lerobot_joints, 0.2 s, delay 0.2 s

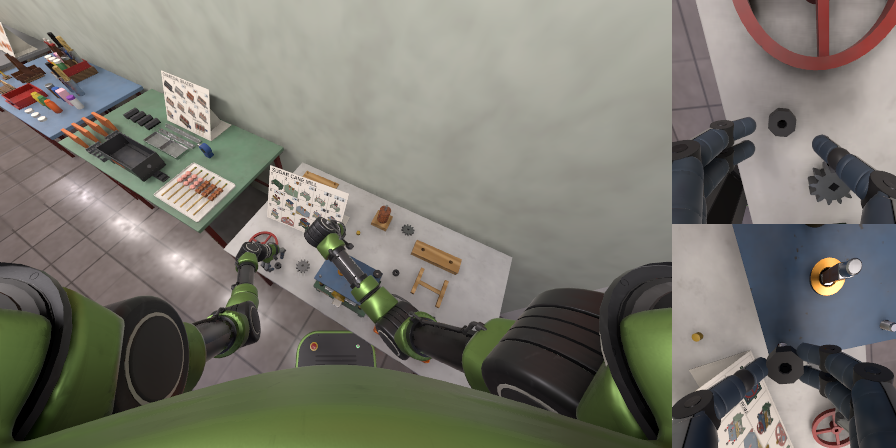R joints -38 9 86 -38 -86 -105, 478 3 249, -3 -2 -100, -79 62 1, 24, tips 0 -21 145, 12 20 146, -12 20 146. L joints 18 7 54 47 -49 92, 488 284 61, 0 -1 -100, 74 -67 1, 50, tips 0 34 145, 12 -33 147, -12 -33 146. Torso joints 845. Base. Head 0 60. Camera 101 2 1094, 50 0 -87, 0 -100 0
{"right_j1.pos": -38.0, "right_j2.pos": 8.8, "right_j3.pos": 86.1, "right_j4.pos": -38.4, "right_j5.pos": -86.3, "right_j6.pos": -105.0, "right_grip.pos": 19, "right_thumb_x.pos": 0.0, "right_thumb_y.pos": -21.0, "right_thumb_z.pos": 145.2, "right_index_x.pos": 11.5, "right_index_y.pos": 19.7, "right_index_z.pos": 145.9, "right_middle_x.pos": -11.5, "right_middle_y.pos": 19.5, "right_middle_z.pos": 146.0, "left_j1.pos": 17.6, "left_j2.pos": 7.3, "left_j3.pos": 54.4, "left_j4.pos": 47.4, "left_j5.pos": -49.4, "left_j6.pos": 92.5, "left_grip.pos": 40, "left_thumb_x.pos": 0.0, "left_thumb_y.pos": 34.3, "left_thumb_z.pos": 145.1, "left_index_x.pos": 11.5, "left_index_y.pos": -33.2, "left_index_z.pos": 146.8, "left_middle_x.pos": -11.5, "left_middle_y.pos": -33.4, "left_middle_z.pos": 146.3, "t1.pos": 845.1, "forward.pos": 0.0, "left.pos": 0.0, "turn_left.pos": 0.0, "pan.pos": -0.1, "tilt.pos": 59.9}

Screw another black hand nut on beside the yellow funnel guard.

{"right_j1.pos": -38.0, "right_j2.pos": 8.7, "right_j3.pos": 85.2, "right_j4.pos": -39.2, "right_j5.pos": -85.5, "right_j6.pos": -104.4, "right_grip.pos": 7, "right_thumb_x.pos": 0.0, "right_thumb_y.pos": -9.1, "right_thumb_z.pos": 141.3, "right_index_x.pos": 11.5, "right_index_y.pos": 10.7, "right_index_z.pos": 142.8, "right_middle_x.pos": -11.5, "right_middle_y.pos": 9.3, "right_middle_z.pos": 142.6, "left_j1.pos": 17.6, "left_j2.pos": 9.4, "left_j3.pos": 48.8, "left_j4.pos": 49.8, "left_j5.pos": -47.1, "left_j6.pos": 88.9, "left_grip.pos": 40, "left_thumb_x.pos": 0.0, "left_thumb_y.pos": 35.0, "left_thumb_z.pos": 145.0, "left_index_x.pos": 11.5, "left_index_y.pos": -34.1, "left_index_z.pos": 146.7, "left_middle_x.pos": -11.5, "left_middle_y.pos": -33.3, "left_middle_z.pos": 146.4, "t1.pos": 845.0, "forward.pos": 0.1, "left.pos": -0.1, "turn_left.pos": 0.0, "pan.pos": 0.0, "tilt.pos": 59.9}
